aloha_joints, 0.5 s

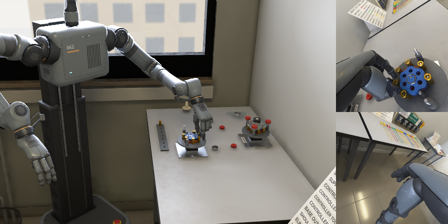R joints -10 116 -38 124 6 -15 102, 443 -405 158, 0 0 -100, 100 0 0, 96, tips 17 -13 122, 29 106 123, 6 107 125, -18 107 121. L joints -1 49 -14 109 42 -55 9, 541 334 92, 1 -1 -100, -96 26 -1, 9, tips 17 -29 124, 25 -64 125, 6 -43 74, -13 -40 66. Torso joints 740. Base. Camera 1541 -894 883, -64 65 -40, 71 71 1
[-0.011, 0.852, -0.238, 1.902, 0.724, -0.952, 0.162, 0.09, 0.017, -0.029, 0.124, 0.025, -0.064, 0.125, 0.006, -0.043, 0.074, -0.013, -0.040, 0.066, -0.175, 2.030, -0.663, 2.166, 0.109, -0.253, 1.786, 1.00, 0.017, -0.013, 0.122, 0.029, 0.106, 0.123, 0.006, 0.107, 0.125, -0.018, 0.107, 0.121, 0.740, 0.000, 0.000, 0.000]

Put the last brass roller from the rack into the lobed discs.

[-0.068, 0.944, -0.147, 2.025, 0.860, -1.000, 0.101, 0.13, 0.017, -0.026, 0.124, 0.025, -0.067, 0.125, 0.006, -0.043, 0.075, -0.013, -0.040, 0.066, -0.170, 2.034, -0.670, 2.167, 0.099, -0.252, 1.796, 1.00, 0.017, -0.013, 0.122, 0.029, 0.106, 0.124, 0.006, 0.107, 0.125, -0.018, 0.107, 0.121, 0.740, 0.000, 0.000, 0.000]
